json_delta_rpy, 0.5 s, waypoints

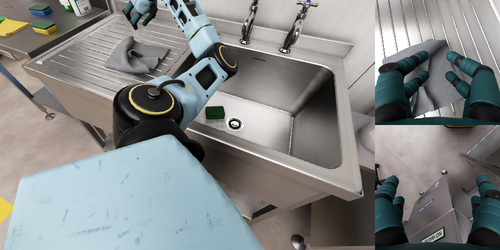R 418 -242 1033, 0 0 -100, 0 100 0, 112, tips 19 -66 131, 19 66 131, -19 66 131, -19 -66 131. L 137 784 1031, -33 57 -75, 87 50 -1, 25, tips 18 21 131, 19 -21 131, -19 -22 131, -19 21 131. Camera 78 70 1302, 20 56 -80, 94 -34 0

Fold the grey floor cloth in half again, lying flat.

{"right": {"position": {"x": -0.3, "y": 0.1, "z": 0.0}, "thumb": {"thumb_x": 0.0, "thumb_y": 0.1, "thumb_z": 0.0}, "index": {"index_x": 0.0, "index_y": -0.1, "index_z": 0.0}, "middle": {"middle_x": 0.0, "middle_y": -0.1, "middle_z": 0.0}, "ring": {"ring_x": 0.0, "ring_y": 0.1, "ring_z": 0.0}}, "left": {"position": {"x": 6.1, "y": -19.5, "z": -1.9}, "rotation": {"roll": 0.9, "pitch": 0.3, "yaw": 10.0}, "middle": {"middle_x": 0.0, "middle_y": 0.0, "middle_z": 0.1}, "ring": {"ring_x": 0.0, "ring_y": 0.2, "ring_z": 0.1}}}
